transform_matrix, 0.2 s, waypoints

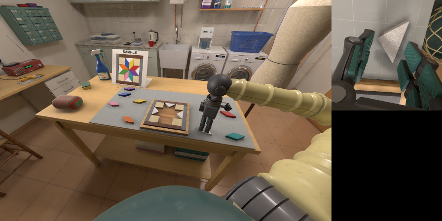R 409 -371 921, 0 0 -100, -70 71 -1, 47. Base. Head -22 41. Camera 128 -33 1362, 70 -28 -66, -38 -93 0
matrix: -0.710 -0.704 0.004 0.409 -0.704 0.710 -0.005 -0.371 0.001 -0.006 -1.000 0.921; gripper: 0.047
base: 0.000 0.000 0.000
head: -0.387 0.720

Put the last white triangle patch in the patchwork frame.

matrix: -0.708 -0.706 0.003 0.409 -0.706 0.708 -0.006 -0.372 0.002 -0.007 -1.000 0.901
base: 0.001 0.000 0.000
head: -0.375 0.720
